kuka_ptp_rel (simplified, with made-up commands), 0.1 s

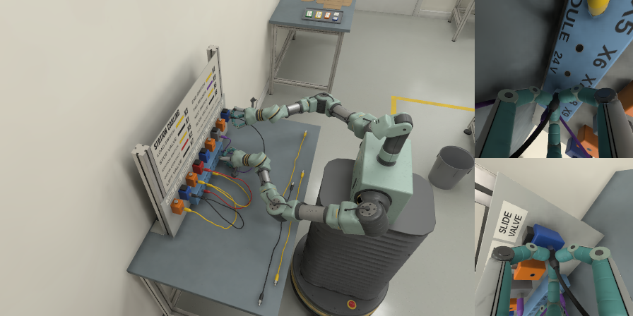R joints 71 48 -71 96 35 -59 -99, 731 -297 167, 94 0 -34, -34 0 -94, 11, tips 0 -16 132, 10 5 130, -11 6 130. L joints 63 -3 -75 64 12 -64 -38, 730 -115 52, 92 -19 -35, 37 72 59, 11, tips 0 16 131, 9 -6 130, -11 -6 131. Torso joints 281. Base. Camera 265 911 1299, 23 -62 -75, -95 -31 -3

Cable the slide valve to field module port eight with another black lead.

R: GRIP(0.0)
L: PTP_REL {A1 0.19, A2 -0.11, A3 -0.06, A4 -0.58, A5 0.00, A6 0.51, A7 -0.14}
L: GRIP(0.0)
